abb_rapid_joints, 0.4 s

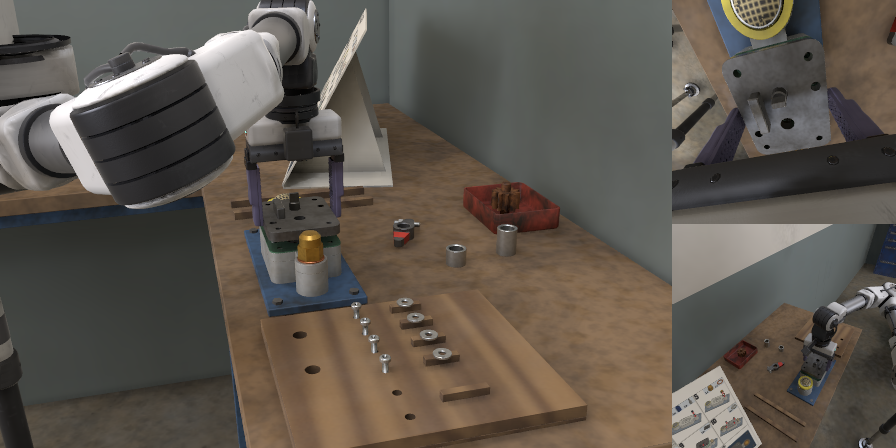R joints 71 100 -73 139 -71 94 -19, 541 4 80, 0 0 -100, 100 -1 0, 88. Torso joints 480. Base. Camera 400 -822 383, 21 91 -36, 97 -24 -3
MoveAbsJ [70.7,99.7,-73.2,138.9,-71.0,93.6,-19.2], vmax, fine, tool0;
g_MoveTo 87.6;
Set_torso [479.5];
Set_base [0.0,0.0,0.0];

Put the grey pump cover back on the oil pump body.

MoveAbsJ [70.7,99.6,-73.4,139.0,-71.3,93.5,-19.1], vmax, fine, tool0;
g_MoveTo 77.6;
Set_base [0.1,0.0,0.0];
